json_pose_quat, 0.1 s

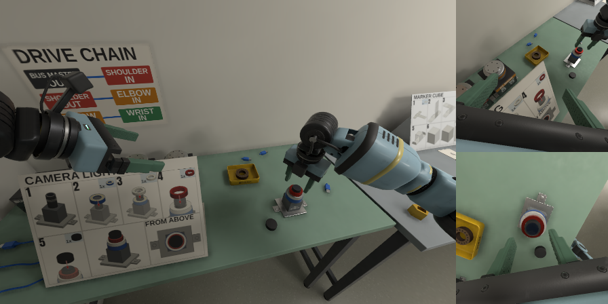R 528 -242 139, 10 -3 -99, -74 -67 -5, 56. L 456 168 336, 59 -51 -63, -73 -67 -14, 110. Base. Camera 162 -3 548, 80 -3 -60, -4 -100 0
{"right": {"position": [0.528, -0.242, 0.139], "rotation": [0.004, -0.913, 0.405, -0.051], "gripper": 0.056}, "left": {"position": [0.456, 0.168, 0.336], "rotation": [0.114, 0.813, -0.391, 0.417], "gripper": 0.110}, "base": [0.000, 0.000, 0.000]}

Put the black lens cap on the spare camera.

{"right": {"position": [0.519, -0.231, 0.138], "rotation": [0.009, -0.936, 0.340, -0.088]}}
